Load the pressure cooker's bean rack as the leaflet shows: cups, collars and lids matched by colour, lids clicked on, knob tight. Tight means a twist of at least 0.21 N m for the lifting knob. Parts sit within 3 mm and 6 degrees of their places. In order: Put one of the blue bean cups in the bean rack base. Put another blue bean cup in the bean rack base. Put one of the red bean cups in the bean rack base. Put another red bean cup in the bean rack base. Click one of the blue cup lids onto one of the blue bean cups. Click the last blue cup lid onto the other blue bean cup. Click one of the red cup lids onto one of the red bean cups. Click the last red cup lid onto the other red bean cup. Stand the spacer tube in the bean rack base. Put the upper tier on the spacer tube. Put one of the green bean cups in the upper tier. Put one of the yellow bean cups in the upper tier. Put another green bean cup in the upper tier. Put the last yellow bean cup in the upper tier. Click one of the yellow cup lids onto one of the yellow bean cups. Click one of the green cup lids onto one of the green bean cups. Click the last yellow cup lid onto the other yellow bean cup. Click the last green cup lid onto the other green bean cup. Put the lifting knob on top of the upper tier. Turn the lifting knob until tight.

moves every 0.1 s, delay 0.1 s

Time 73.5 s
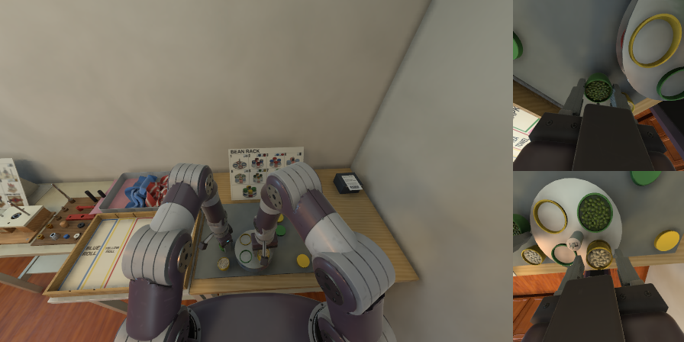C544 R509692327500600500599500515059e520568307 L465705340500600500563500422048e462580322

R548496498500480500500 L524458488500468500500
R552507498500479500500 L538471480499467500500
R552513498500479499500 L544486475499467500500
R550517498500479499500 L544498474499468499500
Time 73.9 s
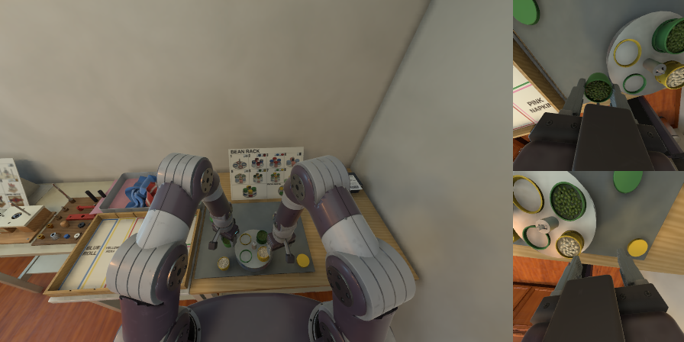C544 R526689328499600500591501541067e533565309 L474688337500600501589501455048e468565312

R548521498500479499500 L537505478499473499500
R544524498500480499500 L527508483499480499500
R533525498501483499500e527524510 L515506490500489499500e510504499
R522523499501488500500e519523503 Le504502501
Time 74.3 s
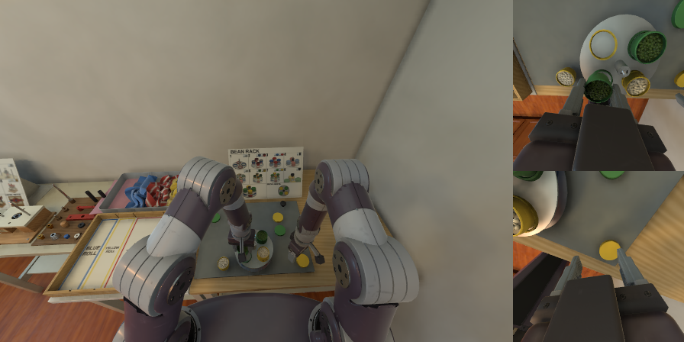C544 R546698327499600499575501567067e546572315 L488689328499600500600501493048e478566307

R510513500500494500500e510514499
R503503500e504504498
Re501500499
hold
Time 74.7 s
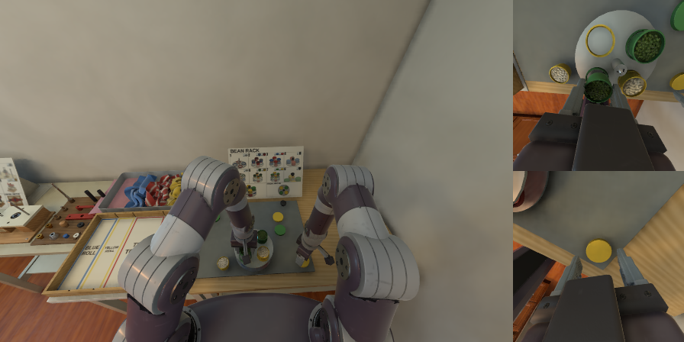C544 R552703327500600500567500574067e551577316 L490688327500600500600500496048e480565307

hold
L499506499
L498513498
L498514497
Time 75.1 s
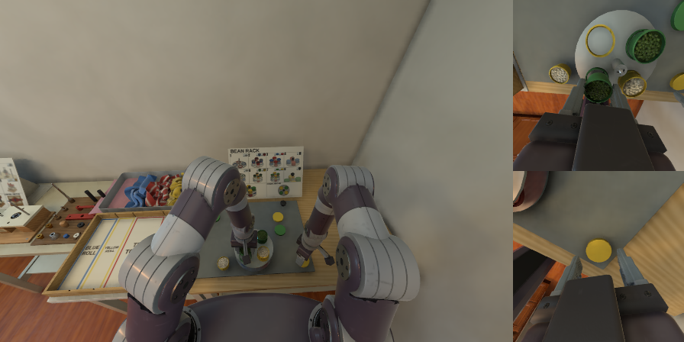C544 R552703327500600500567500574067e551577316 L490690327500600500600500496048e480566308

L498511497
L499507497
L499504498500500500514
L499501499500500500511
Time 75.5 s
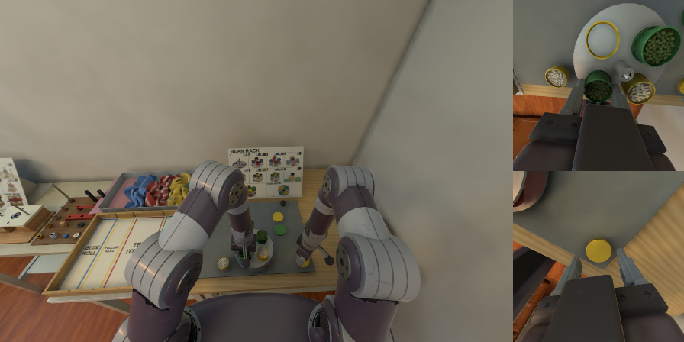C544 R552703327500600500567500574067e551577316 L489695326500600500600500496048e481570310

hold
hold
L500498499
L499487499
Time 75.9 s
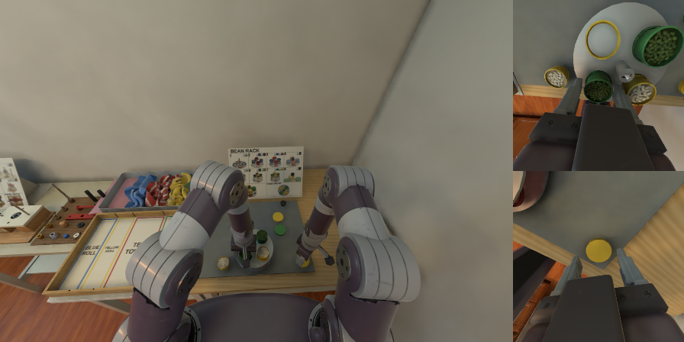C544 R552703327500600500567500574067e551577316 L489695326500600500600500496059e481570311

L496475498500500500503
L484470495500498500500
L471473492500497500500
L459489490500496500500
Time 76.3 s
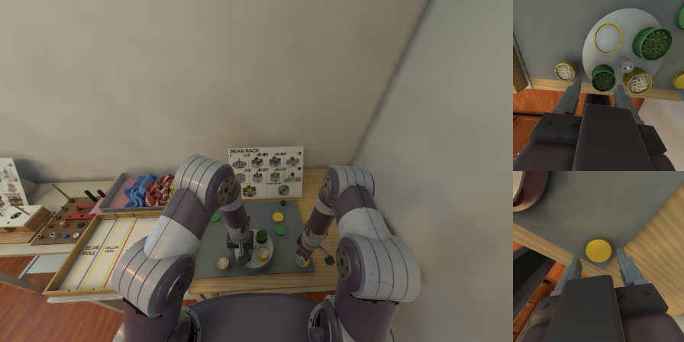C544 R552703327500600500567500574067e551577316 L485685325500600501600500498062e477563306

L454509489499496500500
L461528491499496501500
L472540493500496501500
L485539496500497500500
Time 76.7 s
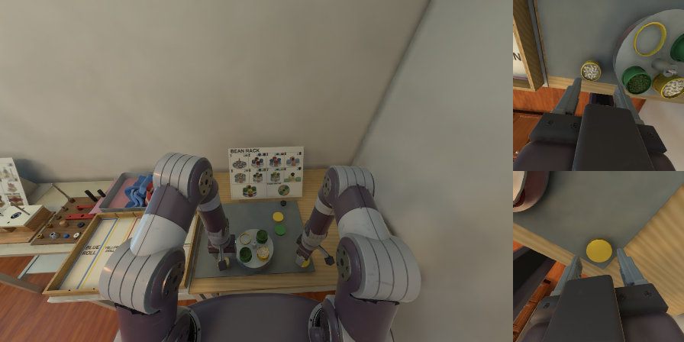C544 R552703327500600500567500574067e552577316 L470689322500600500600500502062e467563310

L494530498500498500500
L499517498
hold
hold
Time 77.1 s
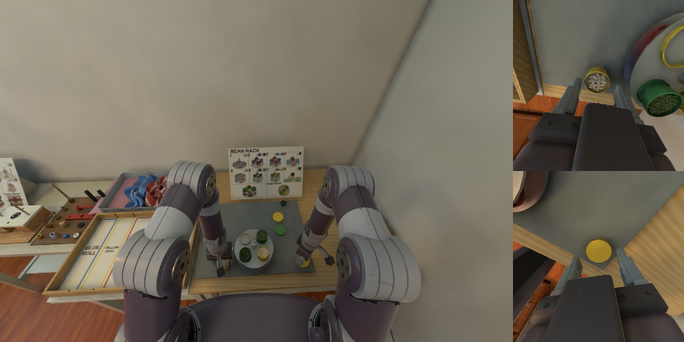C544 R552703327500600500567500574067e551577316 L466702321500600499600500506062e465575317

hold
L499506501
L499513502
L499514501
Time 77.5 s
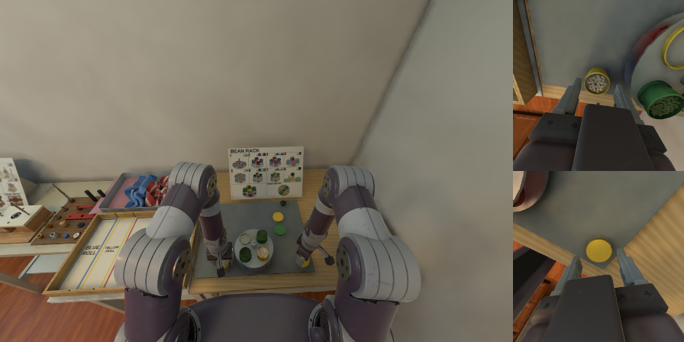C544 R552703327500600500567500574067e551577316 L466703321500600500600500506062e465576318

L499511499
L499507499
L499503499
hold
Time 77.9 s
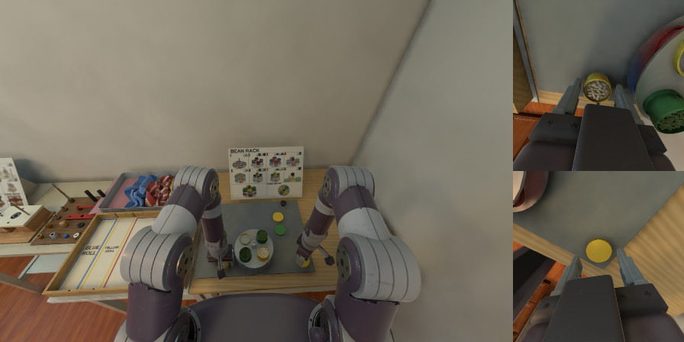C544 R552703327500600500567500574067e551577316 L466709322500600500600500506062e466581321

hold
L500499500500500500476
hold
hold
hold
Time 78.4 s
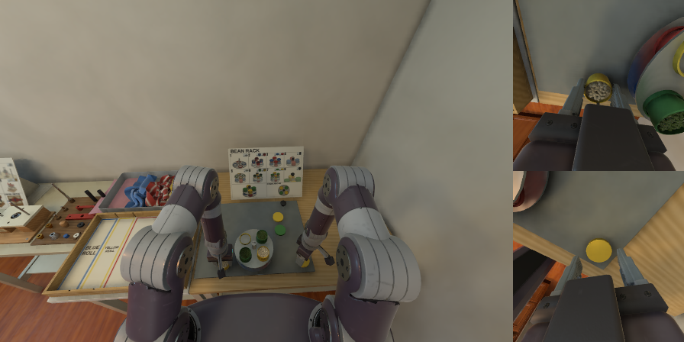C544 R552703327500600500567500574067e551577316 L466709322500600500600500506049e465582321

L500498499
L500488500
L501476501
L504465503
L508458507500500500500
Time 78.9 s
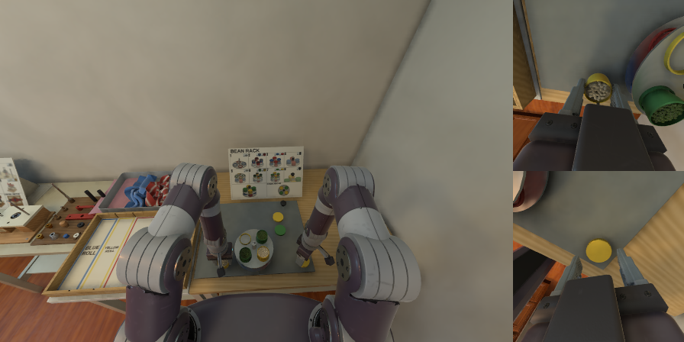C544 R552703327500600500567500574067e551577316 L466705322500600500600500506049e465577318

L514457513
L520461519
L526470526
L530480531
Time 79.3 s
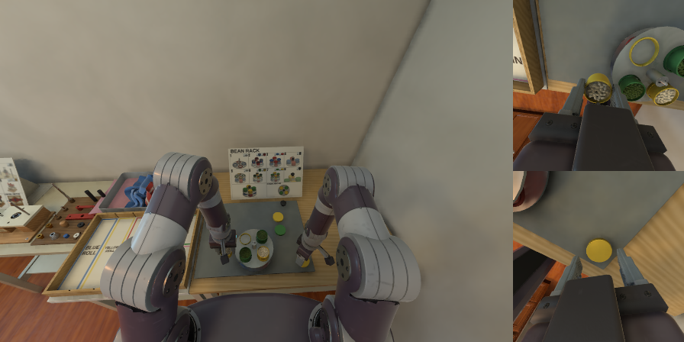C544 R552703327500600500567500574067e551577316 L472687328500600500600500506049e467562309

L533495532
L532507531
L524516522
L514519511
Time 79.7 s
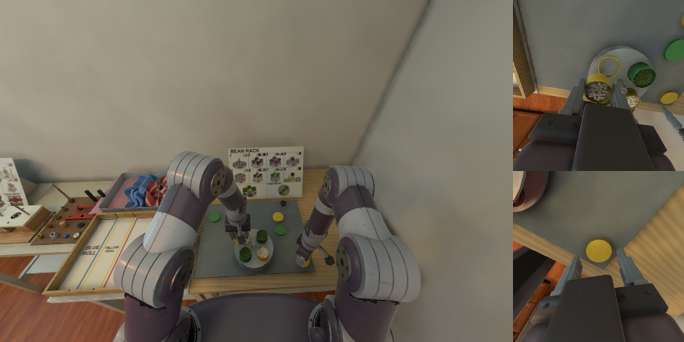C544 R552703327500600500567500574067e551577316 L485684341499600499600501506049e474565311

L506513503
L501505500
L499500499
hold
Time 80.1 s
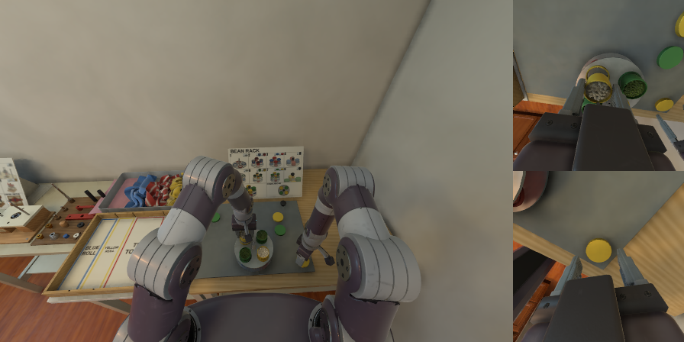C544 R552703327500600500567500574067e551577316 L489689344500600500600500506049e476570314

hold
hold
L499499499
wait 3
R501511499 L499505500
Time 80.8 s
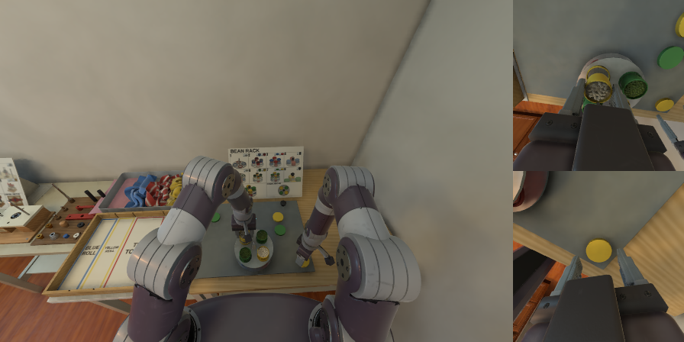C544 R552703327500600500567500574067e551577316 L488689344500600500600500506049e476570314

R502521498 L498511501
R501522498e502522500 L498513501e500507506
R500516498 L499511500
R500509498 L500507499
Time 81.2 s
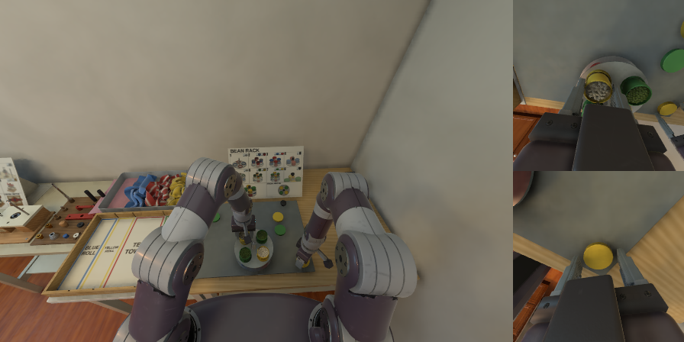C544 R553711326500600499567501574067e552583317 L488693345500600500600500506049e477572316

R500504498501500500477 L500503499500500500515
L499502499500500500510
hold
hold
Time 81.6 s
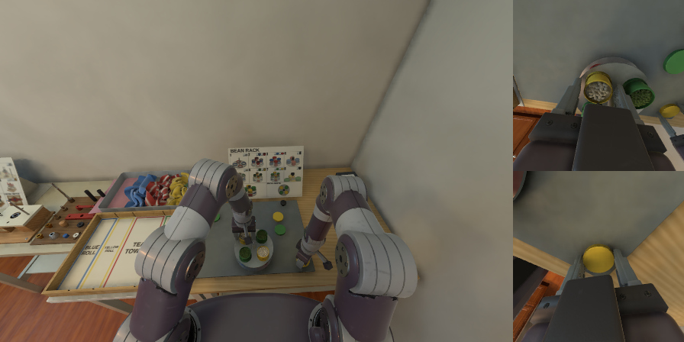C544 R553712327500600500567500574055e552586317 L488695345500600500600500506059e477574318

R499497499 L500496499
R497487500 L499485499
R493475501e494477500 L495474502500502500508e497491495
R482466501e486468504 L478477515500510500500e495489494
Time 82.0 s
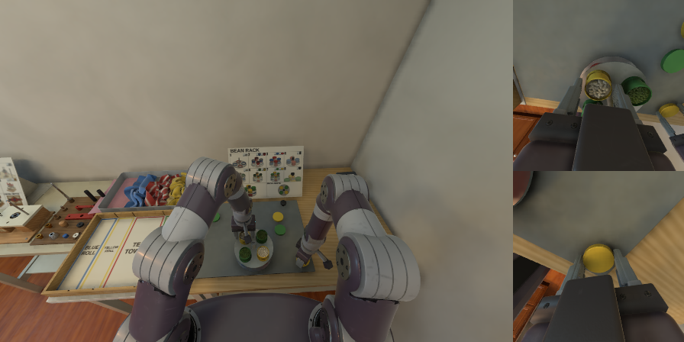C544 R552709327500600500567500574055e551584316 L488691345500600500600500505059e476573316

R471463501 L461488529500518500500
R462466501 L451500537500522499500
R456469501 L450508539500524500500
R452473500 L452514539501524501500
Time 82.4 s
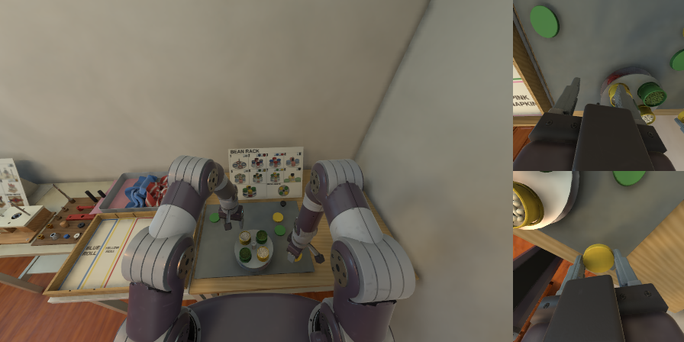C544 R540696327500600501567500574055e543571315 L472689358501600499598499479067e466573319

R450478499 L454517538501524501500
R448484499 L456520538501524500500
R448489499 L458522537501523500500
R457498499 L466523529501518501500
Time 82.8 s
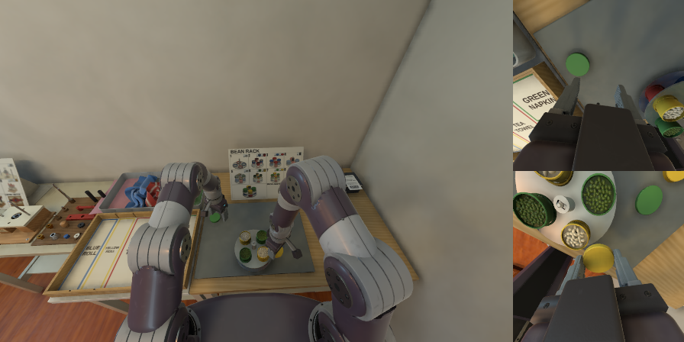C544 R519688327501600501567499574055e529564307 L453697374501600499585498447067e454585328

R470506499 L477520520502513501500
R485506499 L490512510502508501500
L498504503
hold
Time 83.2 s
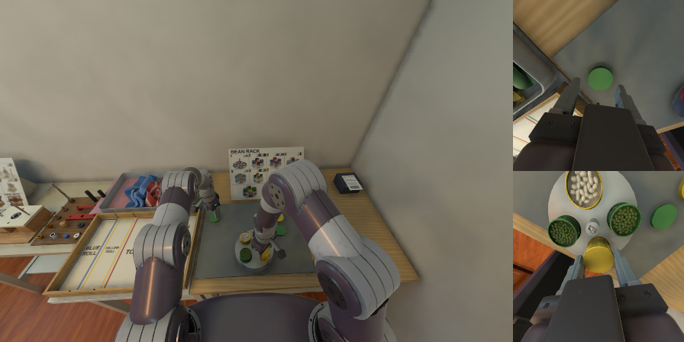C544 R508689327500600500567500574055e521566305 L445704381501600500574499433067e449597332

hold
hold
hold
hold
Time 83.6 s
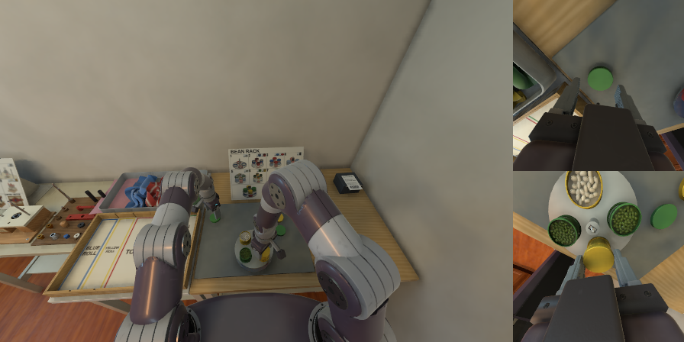C544 R508689327500600500567500574055e520566306 L445704382500600500574500433067e448597332

L502499499
hold
L501499499
hold
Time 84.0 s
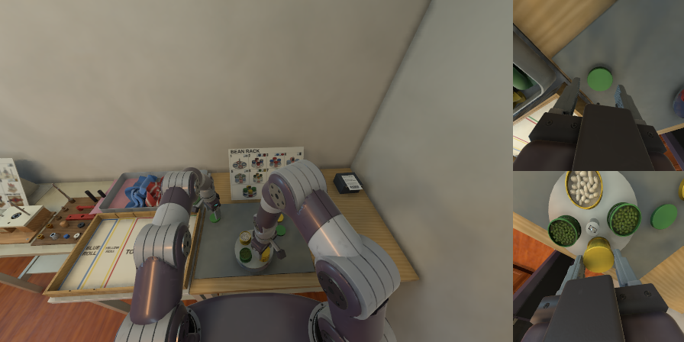C544 R508689327500600500567500574055e520566306 L445704382500600500574500433067e448597332

hold
R501504500
R502507499
R501508499
R501507499
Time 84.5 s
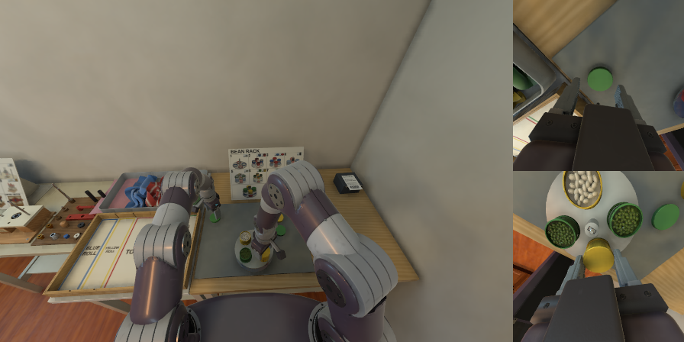C544 R508691327500600500567500574055e520568307 L445704382500600500574500433067e449597332

R501509499
R501511499
R501509499
R500506500
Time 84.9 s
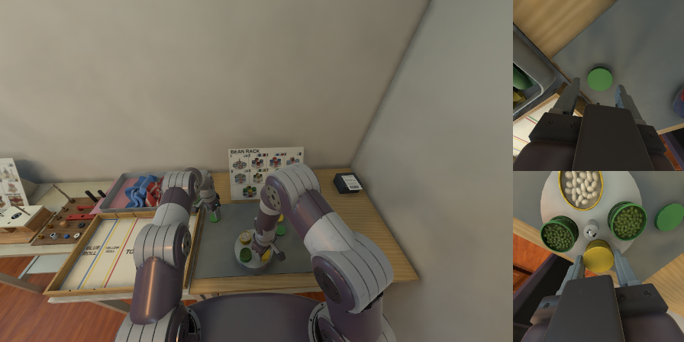C544 R509695328500600500567500574055e519571309 L445704382500600500574500433067e448597333

R500494500
R500482500
R500482500
R501491498
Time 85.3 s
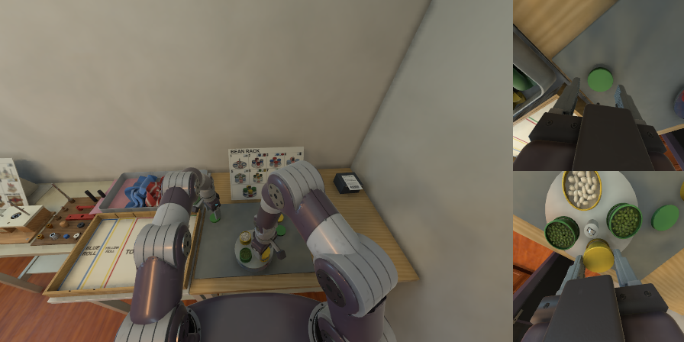C544 R509690327500600500567500574055e520568307 L445704382500600500574500433067e449598332

hold
hold
hold
R500504500
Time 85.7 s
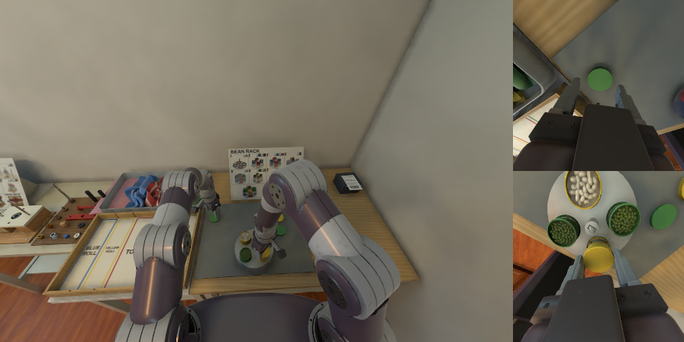C544 R509689327500600500567500574055e521566306 L445704382500600500574500433067e448597332

R499509499
R500510499
R500508499
R500505499
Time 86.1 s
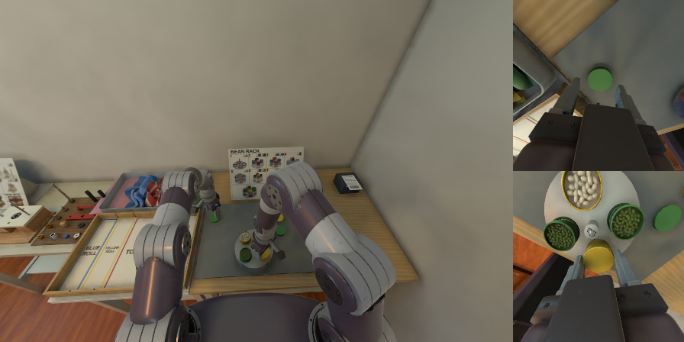C544 R508693327500600500567500574055e520569308 L445704382500600500574500433067e449597332

R499504500500499500515
R500502500500499500509
hold
hold
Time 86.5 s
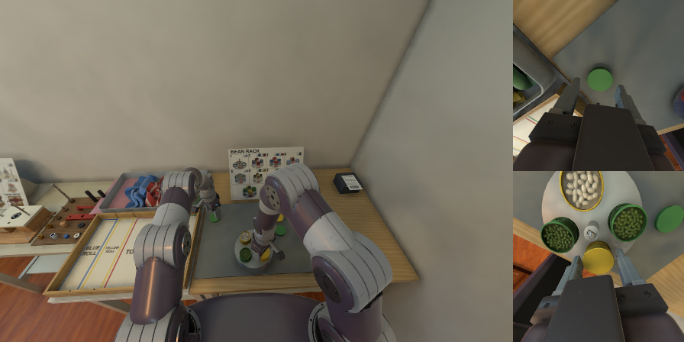C544 R508695327500600500566500575064e519571309 L445704382500600500574500433067e449597332

R501497499
R501489500
R502481503500503500503
R510478513500515500500
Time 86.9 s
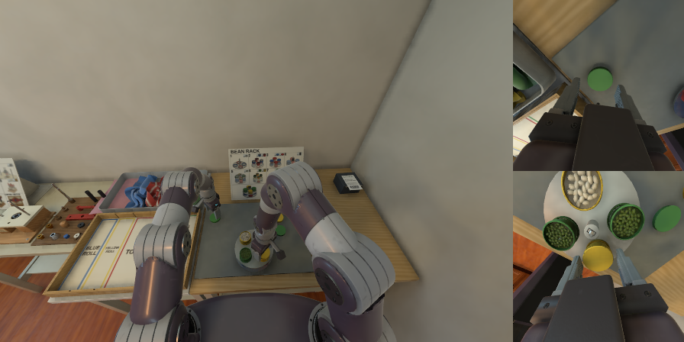C544 R508692328500600500567500575065e520569308 L445704382500600500574500433067e449597332

R518480524500528500500
R522489531500535500500
R522497536500537500500
R523505537500537500500
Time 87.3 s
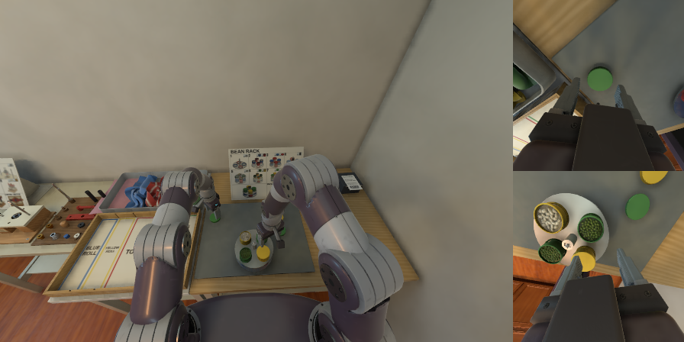C544 R515685339500600500591501542067e526565309 L445704382500600500574500433067e448597332

R524510537501537500500
R523515535501537499500
R521518534500536499500
R519524529500536499500
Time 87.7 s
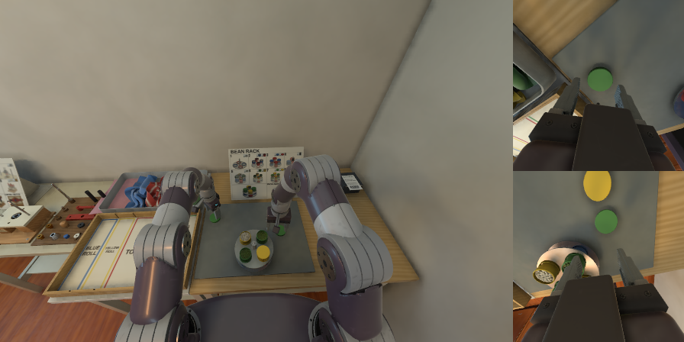C544 R525690354500600499599500489067e533572318 L445704382500600500574500433067e448597332

R517529522501535500500
R511528514502529500500
R505522507501521500500
R502512502501512499500
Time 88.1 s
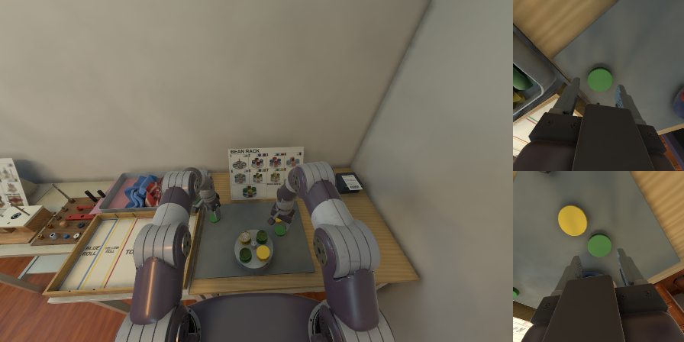C544 R530700362499600499586500449067e536583326 L445704381500600500574500433067e448597332

hold
R500500499501500500500
hold
hold
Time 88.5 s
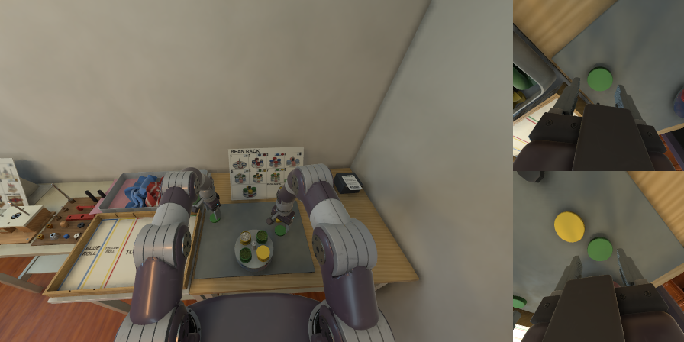C544 R531703363500600500580500440067e537586327 L445704382500600500574500433067e448597332

R500511498
R500521497
R500523497
R501518498
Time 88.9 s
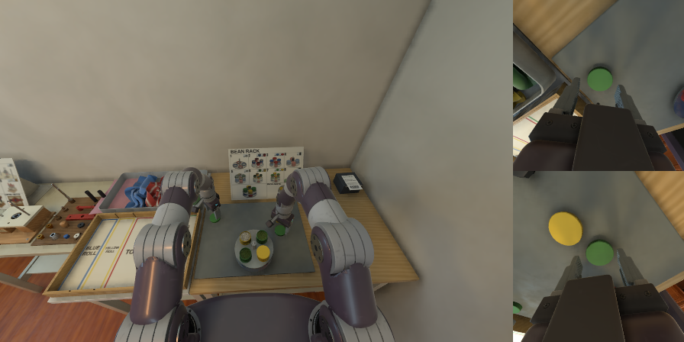C544 R531708363500600500580500440067e536590329 L445704382500600500574500433067e448597332

R501511499
R501505499
hold
hold
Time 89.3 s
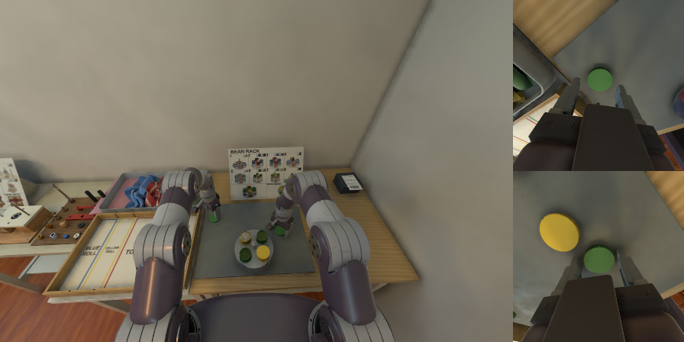C544 R531714362500600500580500440067e536595330 L445704381500600500574500433067e448597332

R500499499500500500478
hold
hold
hold
